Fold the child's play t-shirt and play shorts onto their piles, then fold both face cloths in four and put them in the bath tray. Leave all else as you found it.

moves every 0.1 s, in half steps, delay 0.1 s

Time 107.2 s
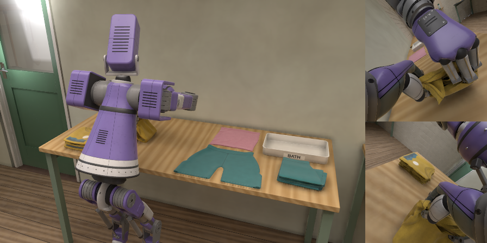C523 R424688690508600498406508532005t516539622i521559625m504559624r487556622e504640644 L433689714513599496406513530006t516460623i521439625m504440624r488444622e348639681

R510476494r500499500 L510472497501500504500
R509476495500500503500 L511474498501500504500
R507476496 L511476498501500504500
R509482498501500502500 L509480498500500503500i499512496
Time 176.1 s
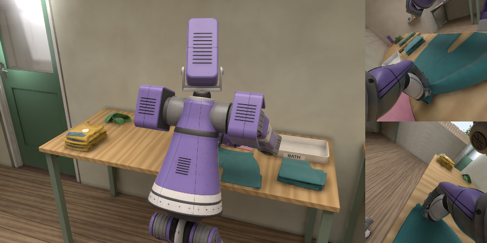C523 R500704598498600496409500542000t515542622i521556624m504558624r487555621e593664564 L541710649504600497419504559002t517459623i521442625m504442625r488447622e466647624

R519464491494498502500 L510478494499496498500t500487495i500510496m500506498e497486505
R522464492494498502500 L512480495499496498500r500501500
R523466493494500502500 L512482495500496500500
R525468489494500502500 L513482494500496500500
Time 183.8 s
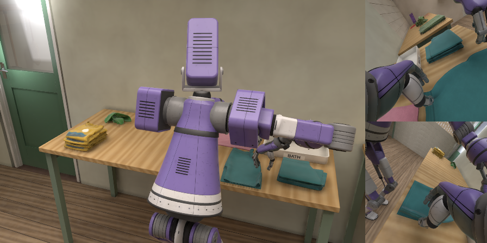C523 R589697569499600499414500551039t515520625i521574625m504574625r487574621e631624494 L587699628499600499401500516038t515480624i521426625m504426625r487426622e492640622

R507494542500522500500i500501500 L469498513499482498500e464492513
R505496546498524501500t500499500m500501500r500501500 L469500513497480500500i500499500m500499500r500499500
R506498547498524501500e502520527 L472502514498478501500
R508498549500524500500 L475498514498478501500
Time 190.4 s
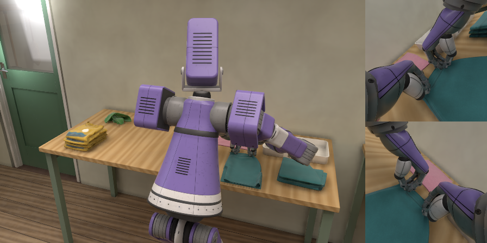C523 R589715629493600502498498600000t517546621i521559624m504558624r487557622e618659533 L569716637506600495427501432000t517453620i521445624m504443624r487446622e474651621

Ri499491497m500497499
Ri500491497r500499500
Rt500508497i500490497r500499500 Lr500501500
R503504497 L494506500i500509497
R503498495m501498499r500499500 L494500500
R503490495i499490497m501497500r500499500 L494492500m500504499
R502482493t499507497 L495484497r500501500
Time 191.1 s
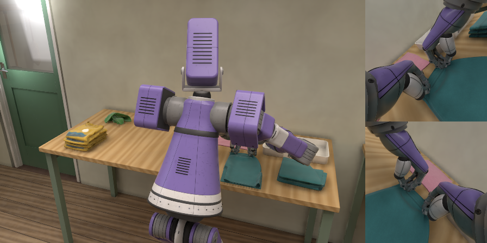C523 R589715628493600501498499600000t518549620i521556624m504556623r488555622e619659533 L568715636506600495427501432000t517453620i521445624m504444624r487447622e474651621

R499474496t500506497r500499500 L495478497t500492497m500503499
R499472493t501507497i500492497m500498499r500498500 L495474497i499509497r500501500
R498472491i500491497 L498472494
R499474493t499490505i500500501m499501502r500498500 L499470493i499510496m500502499r500501500
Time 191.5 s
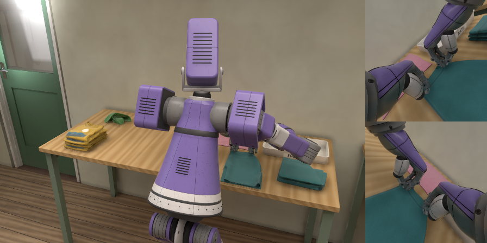C523 R589709626493600501499499600000t516549620i521556625m505554624r487553622e620657532 L567710636505600495427501432000t515452620i521445625m504447623r487448622e472649622

R498472494t499493504i500497501m499499502r500495500e510482499 L499470493t500506504i500503501m500501502r500505500
R498470494t499495503i499496500m500498501r500495500 L496470493
R498472494t500500501i500494500m500496500r500499500 L496472493t500504503i500505500m500502502r500500499
R498472494t501506498i499496498m500498499r500502500 L496472493t500499500i500505498m500501500e499482508
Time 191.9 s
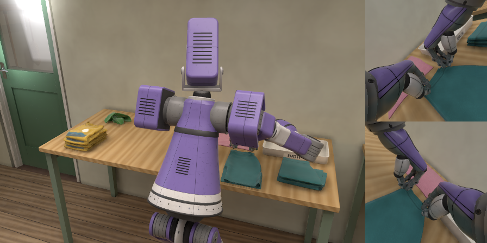C523 R589703625493600501499499600000t515542624i521554626m504553625r487548622e622653531 L567704634505600495427501432000t515458624i521446626m504448625r487452622e471646623

R500474494t502514495i499492496m500496498 L498474494t501489496i499509496m500504498r500497500
R499476496t503521491i499488494m501494497 L498478494t502481492i499513495m500505497
R497478497i499488495 L498480494t502481492m500505497
R499482496 L499484498
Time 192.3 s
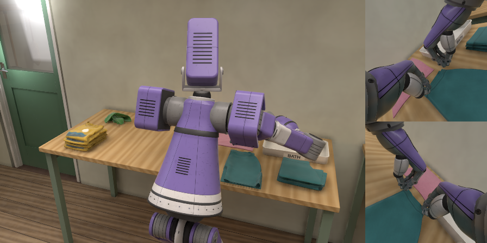C523 R589697624493600501499499600000t515546623i521553625m504551624r487551622e624651530 L566698632505600495427501432000t514455623i522448626m504450624r487449622e470643625

R500486497 L502488499
Rt503517493 L502494499t503484493
hold
hold
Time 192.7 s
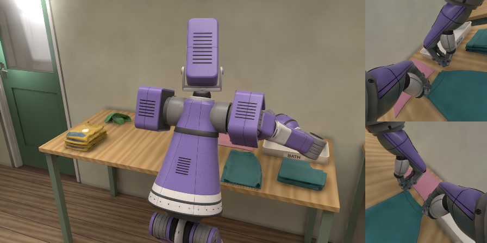C523 R589695623493600501499499600000t514546623i520553625m505551625r487551622e624650530 L566696632505600495427501432000t514455623i523449626m503450624r487449622e470642625

hold
R498506501m500495498 L501506502
R500514503500502500500t502511495i500491496m500497498r500501500 L503512503501498502500t502489496i498509496m501502499r500499500
R500518503t501497499i500500499m500505500r500507500 L504518502t501503499i499498499m500495500r500494500
R501520502502502499500t501494501i500501500m500504500r500504500 L505520503t501505501m500496501r500496500
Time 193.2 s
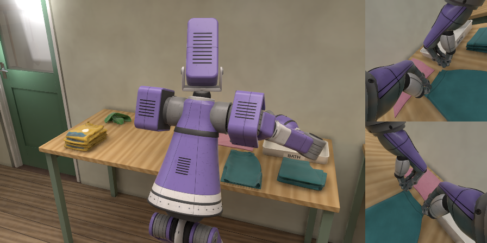C523 R588697624493600501499499600000t514546623i521553625m504551625r487552622e624651530 L567698633505600496427501431000t514455623i522449626m504450624r487448622e471642625

R503522503502502499500t500488501i500507500m500509501r500508500 L505520503502498499500t501511501i500491500m500491501r500492500
R501522504t500493501i500503500m500504500r500502500 L505522503t501506501i500496500m500496501r500497500
R501524504502502499500t500491500i500508500m500507500r500507500 L505524503503498500500t500509501i499492501m500492501r500493500
R503526503t500497500i500502500m500502500r500502500 L504526505t500503500i499498500m500498500r500498500
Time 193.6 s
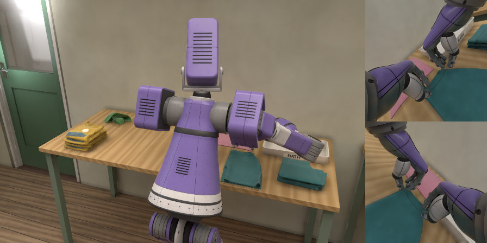C523 R589701625494600502500498600007t515536624i521558625m504558625r487559622e623653530 L568702633505600497428501431007t515464624i522442625m504442625r487441622e472645624

R501526502499502498500t500493500i500507500m500507500r500507500 L504526502500498500500t500508500i499493500m500493500r500493500
R501526502499502498500t500497500i500503500m500503500r500503500 L503528500500498500500t500502500i500498500m500499500r500499500e507508496
R501528502t500492500i500508500m500508500r500508500 L501528502t500506500i500493500m500494500r500494500
R498528501t501489500i500511500m500511500r500511500 L501526502t500510500i500490500m500490500r500490500
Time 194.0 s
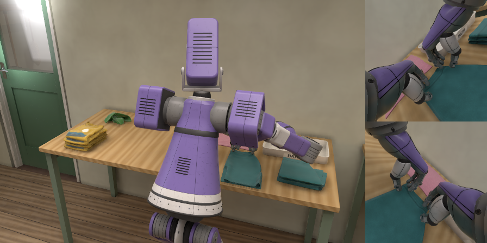C523 R589707625495600502502498600019t515530624i521564625m504564625r487565622e621655531 L568708634505600497429502430018t515470624i521437626m504437625r487436622e474648623

R498526501t500484500i500515500m500515500r500512500 L500526500t500515500i500485500m500485500r500488500
R500524500t500482500i500517500m500517500r500514500 L501524502t500518500i500483500m500483500r501487500
R500522500r500513500 L501522502t500514500i500486500m500486500r500486500
R502520499 L502518499t500509500
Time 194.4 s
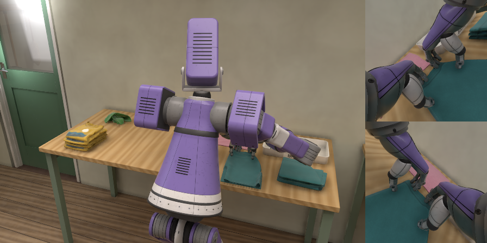C523 R589713625495600502502498600055t515512624i521582625m504582625r487580622e620658531 L569714634505600497429502430052t515487624i521419626m504419626r488422622e474650621

R500516500 L499516498i500497500
R498512501 L499514498
R500508500 Lm501499500
Ri500501500 Li500499500
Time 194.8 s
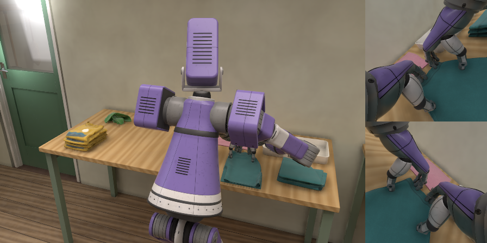C523 R589715625495600502502498600063t514507624i521585625m504585625r487587622e619659530 L569716634505600498429502430062t515492624i521414626m504414625r487414622e475652621

Rm500501501
Rt501500501 Lt500502500
Rm499502501
hold
Rt501502500i500498500m500499500r500497500 Lt500499500i500502499m500502500r500502500
Rt501504500i500497500r500493500 L499510498t501492500i500503500r500506500
R500506500t501512499i500493500m500496500 Lt501484499i500508500m500504500
Rt501519498i500488500m500494500 Lt501478498i500511500m500506500r500505500
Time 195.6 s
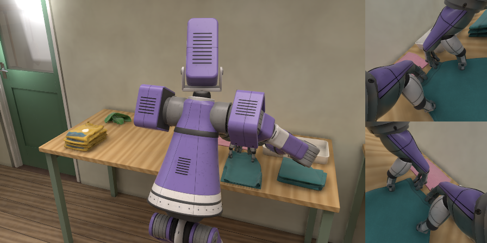C523 R589715625495600502502498600061t515508625i521585625m504585625r487584622e619659530 L569716634505600498429502430061t515491624i521415625m504415625r487416622e475652621

Rt501520497i500487499m500492499r500496500 L497510500t501484499m500506500r500503500
Rt501513498i500489499m500492499r500494500 Lt500492499m500506500r500506500
Rt500505499m500493499r500491500 Lt500499500i500506500m500505500r500507500
Rt500500501m500495501 L496510498m500504500r500506500
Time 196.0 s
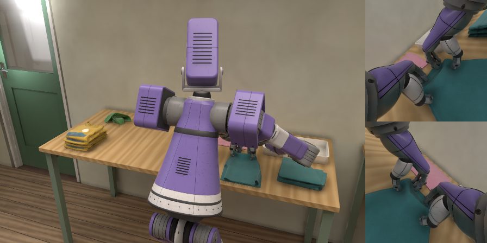C523 R589716625495600503502498600033t516527622i521574625m504578624r487577622e619659530 L569716634506600498429503430038t516474623i521422625m504420625r487422622e475652620

Rt499496501i500498500m500498501r500497500 Lt500503501i499503500r500502500
Rt499492502i500502501m500502501r500504500 L494510500t500507501i499500500m500500501r500497500
Rt499489501i500505500m500503500r500507500 Lt500509501i499499500r500495500
R503506497t500490501i500505500m500504500 Lt500509501i500499500m500499500
